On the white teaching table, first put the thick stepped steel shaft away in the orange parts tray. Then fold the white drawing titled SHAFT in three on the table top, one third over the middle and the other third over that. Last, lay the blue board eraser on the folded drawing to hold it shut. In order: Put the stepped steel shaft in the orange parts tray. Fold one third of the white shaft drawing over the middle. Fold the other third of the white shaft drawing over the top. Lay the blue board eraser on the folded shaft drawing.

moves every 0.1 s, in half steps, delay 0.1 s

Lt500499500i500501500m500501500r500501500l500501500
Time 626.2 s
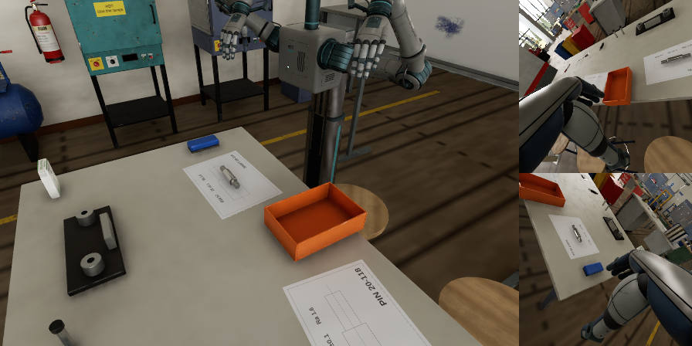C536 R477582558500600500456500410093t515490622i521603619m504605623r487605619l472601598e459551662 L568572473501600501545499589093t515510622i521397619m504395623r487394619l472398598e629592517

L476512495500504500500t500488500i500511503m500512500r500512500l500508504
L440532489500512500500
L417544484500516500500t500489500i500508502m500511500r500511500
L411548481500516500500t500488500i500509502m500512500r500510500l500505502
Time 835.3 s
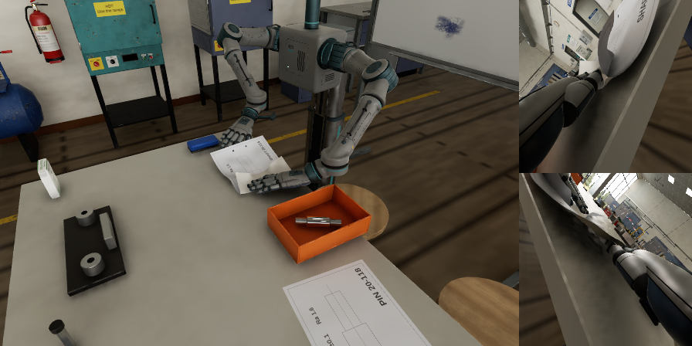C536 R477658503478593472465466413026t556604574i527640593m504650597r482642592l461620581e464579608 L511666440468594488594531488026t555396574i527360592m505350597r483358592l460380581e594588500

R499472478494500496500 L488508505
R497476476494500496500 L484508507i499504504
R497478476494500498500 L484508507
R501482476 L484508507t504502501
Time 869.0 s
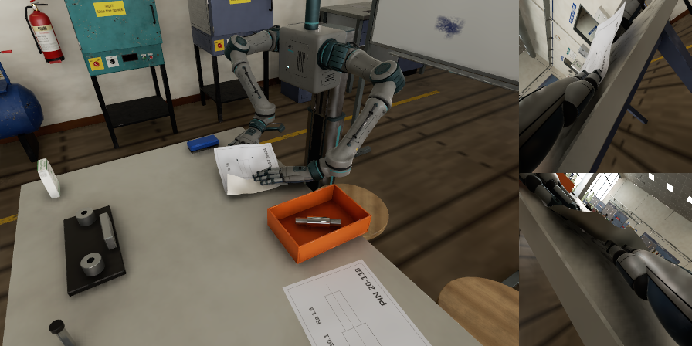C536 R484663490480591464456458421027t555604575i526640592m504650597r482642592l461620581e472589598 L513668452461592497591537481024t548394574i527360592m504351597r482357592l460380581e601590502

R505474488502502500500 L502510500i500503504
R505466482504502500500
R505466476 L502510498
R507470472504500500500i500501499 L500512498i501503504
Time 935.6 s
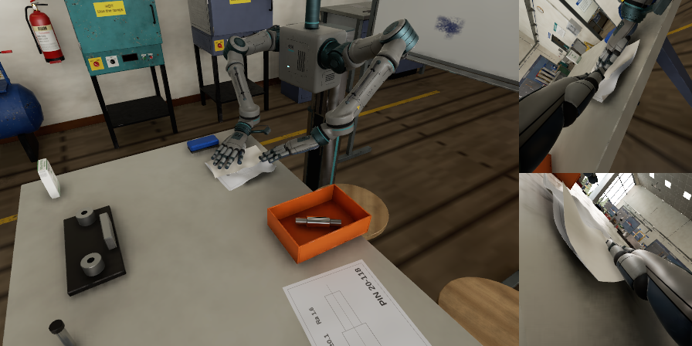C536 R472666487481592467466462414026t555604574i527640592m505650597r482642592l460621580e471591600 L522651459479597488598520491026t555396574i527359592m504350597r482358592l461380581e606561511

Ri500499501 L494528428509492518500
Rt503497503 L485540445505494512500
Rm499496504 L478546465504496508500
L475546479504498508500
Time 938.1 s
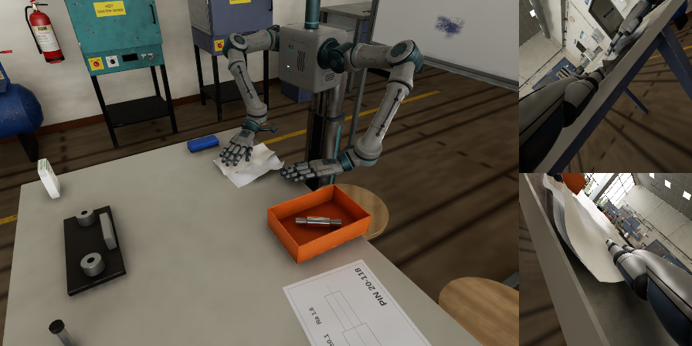C536 R480666491481593467466462414026t555604574i527640592m504650597r482642592l460621580e470588600 L539665456463593495593537501027t555396574i527359591m504350597r482358592l461380581e614575510

R533510520 L570508544502496500500e483448513
R533510518 L562512541504498502500e484464509
R533510518t505497502i499499501 L552518541e482476503
R533512518t503498502 L540524544e480484497
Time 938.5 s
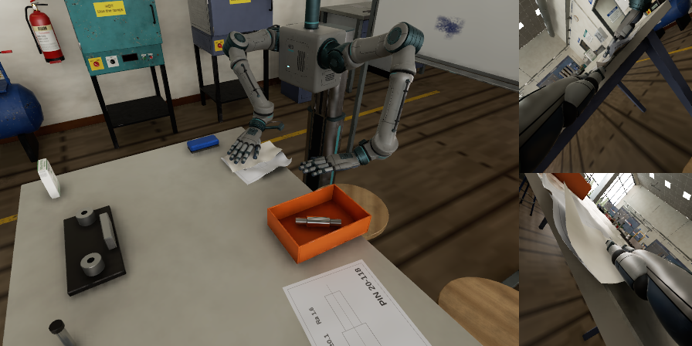C536 R487666495481592467466462414027t555603574i527640592m505650597r482642592l460621580e471586600 L554666466461592494592539504027t555396574i527359591m504350597r482358592l461380581e611563513

R531512518 L528524545502500500500e476490493
R521510511t504497502m500497504 L508524544504500500500e476496491
R510510504 L488522541e476500491
Ri500499501 L476520539502500502500e476500491
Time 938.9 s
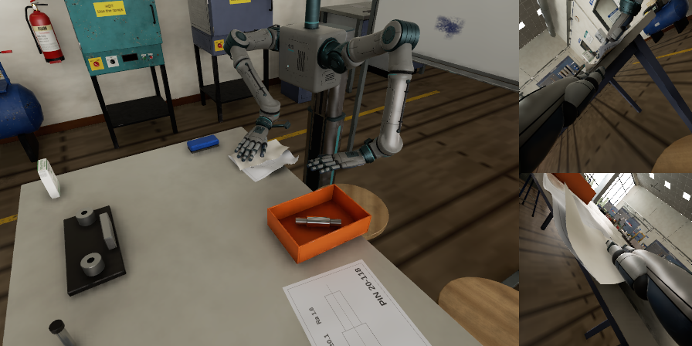C536 R493666498481592467466462414027t555604575i526640592m504650597r482642592l460621580e472584599 L560670476461592495592539505027t555396574i527359591m504350597r482358592l461380581e607560512

Rt503498502m500498502 L474518537502500502500e476502491
Rt501498502 L485512523e484502493
Rt500499502
Rt499499502
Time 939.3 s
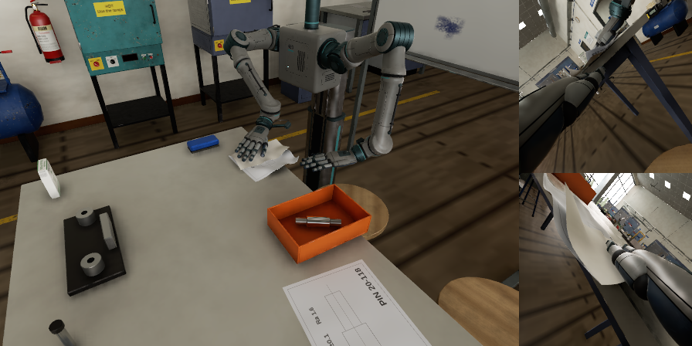C536 R493666499481593467466462414027t554603575i527640592m504650597r482642592l460621580e472584599 L555674484460592496591540505027t555396574i527359591m504350597r482358592l461380581e602561510

Rm500498502
Rt498500502m501498502
Rt497500502m501498501 L490502496
Rt496500502 L474500491e478500493
Rt497500501i501499501m501498501l501499500 L467500488e470498491
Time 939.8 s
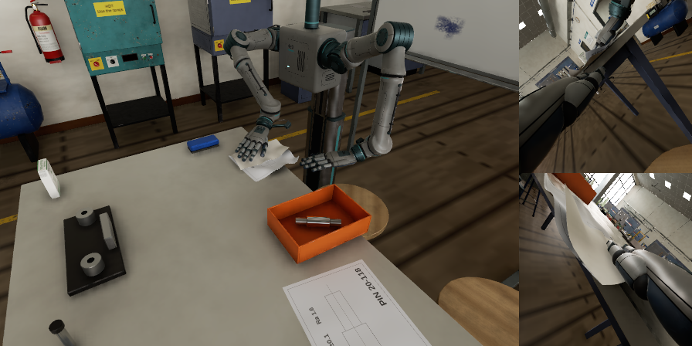C536 R493666499481593467466463414026t553604575i526640592m504650597r482642592l460621580e472584599 L555674483460591497591540505027t555396574i527359591m504350597r482358592l461380581e602561510

Rm501498501 L465500486
Rt497500502m502498501l501498501 L465500486502498500500
Rt498500502i501499502m502498501l500500501 L465498486
Rt497500502m502497501 L473490487500502500500
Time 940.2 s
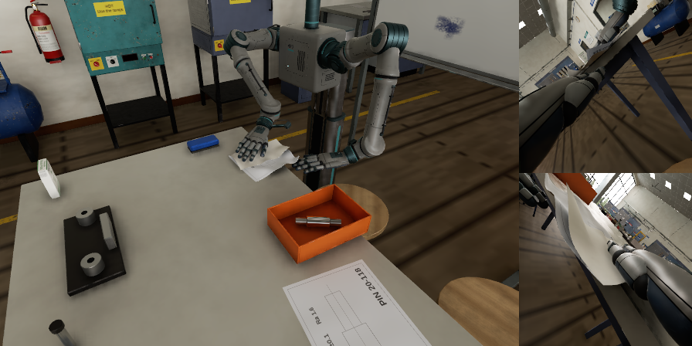C536 R493666499481593468467463413026t553604574i526640592m504650596r482642592l461620581e472584599 L547674481460592497591540506027t555396574i527359591m504350597r482358592l461380581e598561508

Rt498499502m501496502 L485482489500504500500
Rm501496503 L492476494500506500500
Rm500495505 L496474494500506500500
Rt497500502m500497504l500500499 L493478490498508500500
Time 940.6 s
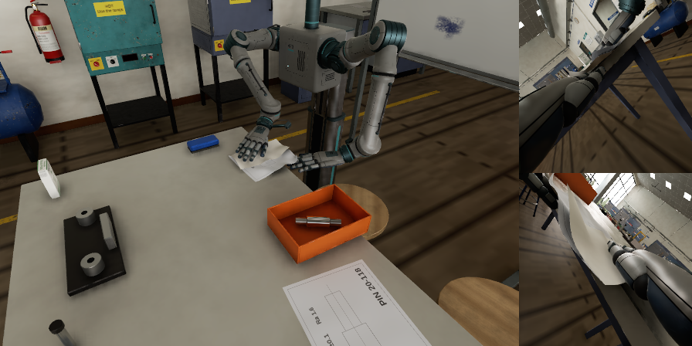C536 R493666499481593468467463413025t552605574i527641592m505649596r482642592l460620581e472584599 L543670479460592498592540503027t555396574i527359591m504350597r482358592l461380581e596559509

Rt498499502i501499501m500497505 L485486483498512502500
Rm500496505l500500499 L481492479498516504500
Rt498500502i501499502m500495506l500500501 L479496479498516504500
Rt499499501m500496505 L479498477498514502500
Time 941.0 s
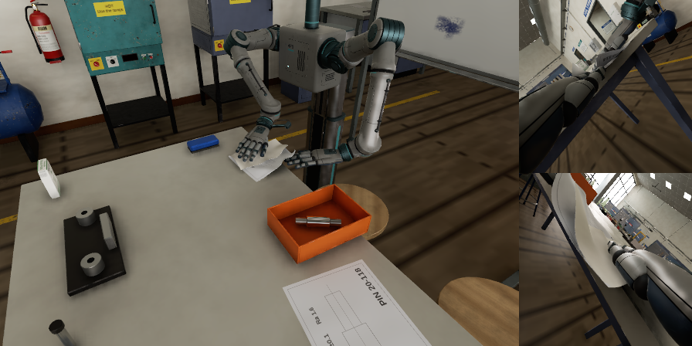C536 R493666499481593468467463413026t551604574i527641592m505649597r482642592l460620580e472584599 L540666476459591501591541495027t555396574i527359591m504350597r482358592l461380581e594559508

L479498477498516504500
Rt498500501i501499501m499497505 L485498483500512504500
Rt500500501i501499501m499497504l500500499
Rt500500501m499497504 L498500498500500500500
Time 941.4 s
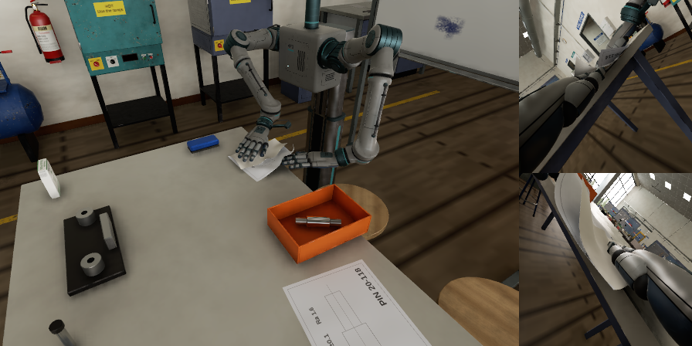C536 R493666499480592467467462413026t551604574i527640592m505649597r482642592l460620581e472584599 L536665472457590504589543484027t555396574i527359591m504350597r482358592l461380581e593563506

Ri501499501m499497503l500501499 Le492498500
Ri500498501m499497503
hold
Ri500498502m499498503
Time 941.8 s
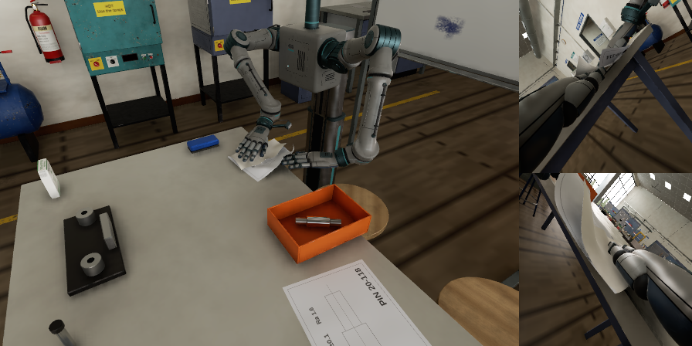C536 R493666499480592467467462413025t550605574i527641592m505650597r482642592l460621580e472584599 L536665472457590504589543484027t555396574i527359591m504350597r482358592l461380581e592563506

Rm499497503 L492502494
Ri500497503 L481502487
Ri500498503 L473502483500500498500
L471502481
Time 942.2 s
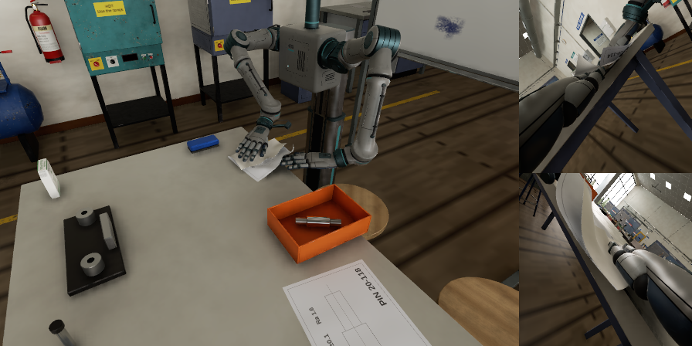C536 R493666499480593468467463413025t550605574i527640591m505650597r482642592l460621580e472584599 L534665470457590504589543484027t555396574i527359591m504350597r482358592l461380581e591564506

Rm499497504 L471500481
L473500483
L473498483500498498500
L471498483
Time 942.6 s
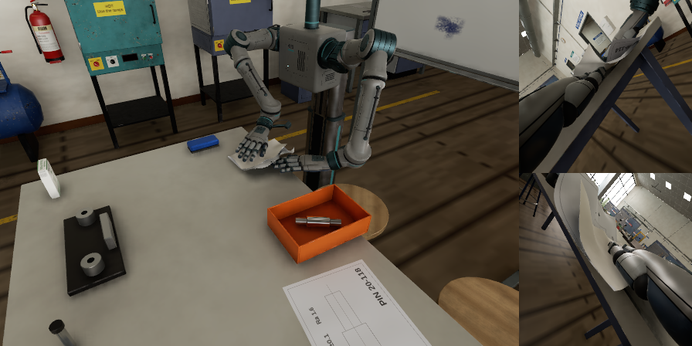C536 R493666499480593467467463413025t550605574i527640592m504650597r482642592l460621580e472584599 L528665467457590504589543484026t555396574i527359591m504350597r482358592l461380581e588566504

L469498482500498498500
L471500483502498498500e474506497
Ri500497503 L471498483
L471498485500498498500
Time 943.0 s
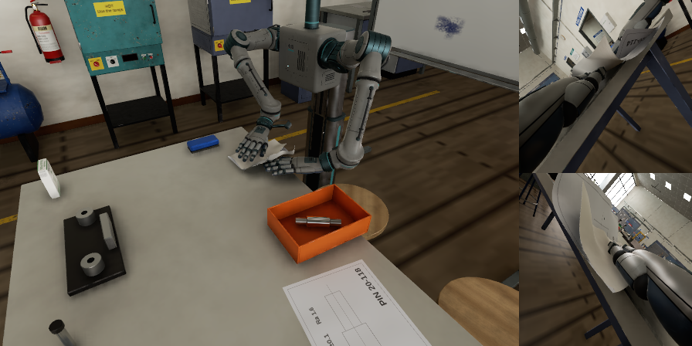C536 R493666499480592467467462413025t550605574i527640592m504650597r482642592l460621580e472584599 L522665463459591505590541486026t555396574i527359591m504350597r482358592l461380581e584567503

Rm499496503 L479500489
Rt501499500 L490500494
hold
Ri500498504m499497504
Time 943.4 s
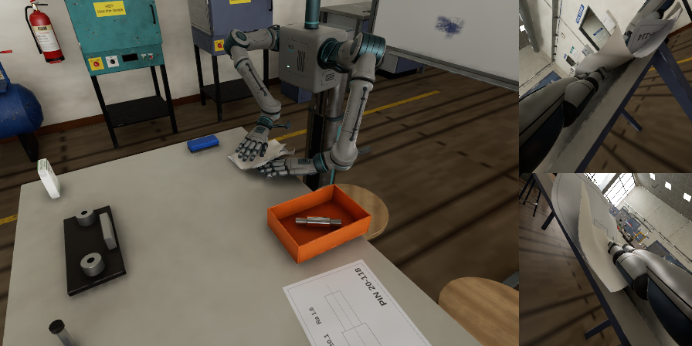C536 R493666498480592467467462413025t550605574i527640592m504649597r482642592l460621580e472584599 L517664461460591504590541487026t555396574i527359591m504350597r482358592l461380581e581568503

Rm499495505
Rt500500501m499496505
Rm500497504
Ri500498502m500496505 L502502500
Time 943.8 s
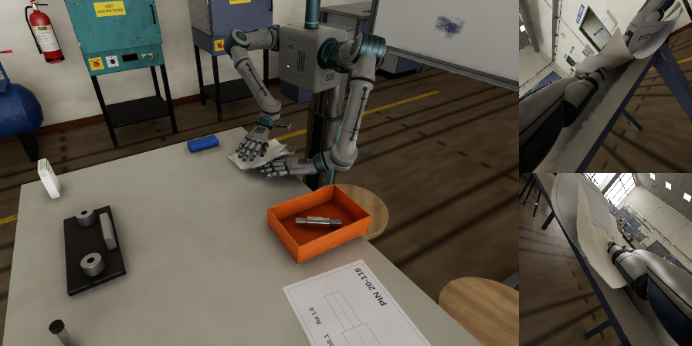C536 R493666499480592467467462413026t551604574i527640592m504649597r482642592l460621580e472584599 L517664461460591504590541487026t555396574i527359591m504350597r482358592l461380581e581568503

Rm500497504
L500502498
hold
hold
R498512500502500500500i500498502
